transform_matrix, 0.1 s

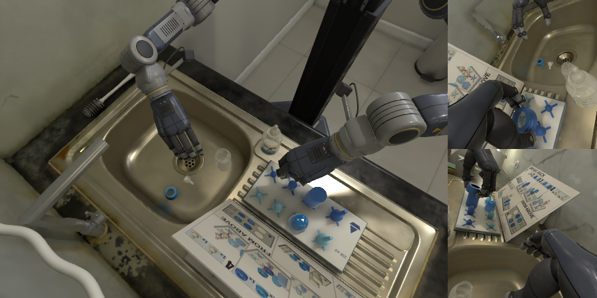R 604 -68 264, -4 32 -95, 45 85 27, 76, tips 15 1 125, 21 92 126, 4 92 126, -13 93 122, -27 93 108. L 499 182 273, -1 2 -100, -81 59 2, 37, tips 15 -19 124, 24 -71 125, 6 -71 126, -10 -43 55, -22 -42 51. Base. Camera 748 197 835, -28 -30 -91, -66 75 -4
right matrix: -0.894 0.446 -0.038 0.604 0.411 0.852 0.324 -0.068 0.177 0.274 -0.945 0.264; gripper: 0.076; thumb: 0.015 0.001 0.125; index: 0.021 0.092 0.126; middle: 0.004 0.092 0.126; ring: -0.013 0.093 0.122; little: -0.027 0.093 0.108
left matrix: -0.589 -0.808 -0.012 0.499 -0.808 0.589 0.019 0.182 -0.009 0.021 -1.000 0.273; gripper: 0.037; thumb: 0.015 -0.019 0.124; index: 0.024 -0.071 0.125; middle: 0.006 -0.071 0.126; ring: -0.010 -0.043 0.055; little: -0.022 -0.042 0.051
base: 0.000 0.000 0.000

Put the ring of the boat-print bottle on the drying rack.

right matrix: -0.937 0.334 0.099 0.628 0.348 0.912 0.217 -0.080 -0.018 0.238 -0.971 0.263; gripper: 0.077; middle: 0.004 0.093 0.126; ring: -0.013 0.094 0.122; little: -0.027 0.095 0.107
left matrix: -0.651 -0.759 -0.011 0.504 -0.759 0.651 0.028 0.192 -0.014 0.027 -1.000 0.266; gripper: 0.021; thumb: 0.016 -0.033 0.122; index: 0.023 -0.064 0.124; middle: 0.006 -0.064 0.124; little: -0.021 -0.041 0.051
